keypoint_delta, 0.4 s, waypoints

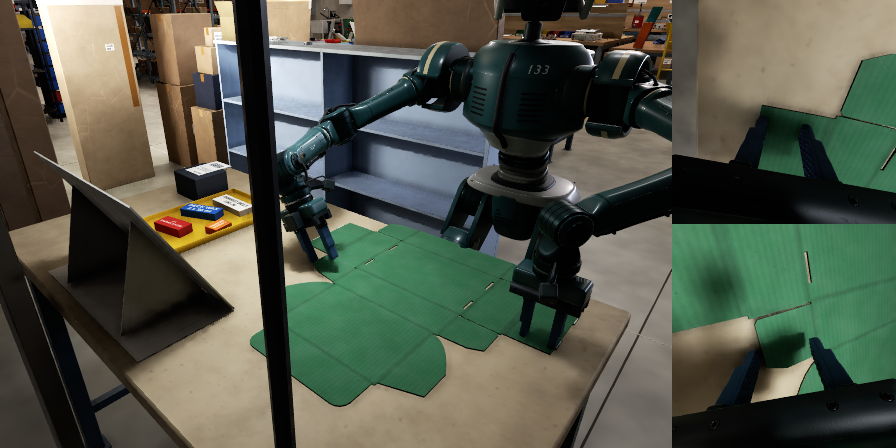R -34 497 877, 38 89 -24, 67 -44 -60, 58. L 342 513 624, -1 100 -1, -74 0 68, 37. Base. Camera 527, 0 43 90, 100 1 0

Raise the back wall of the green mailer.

R504501493507499498505495499 L500511500499500501499500501 B500500500
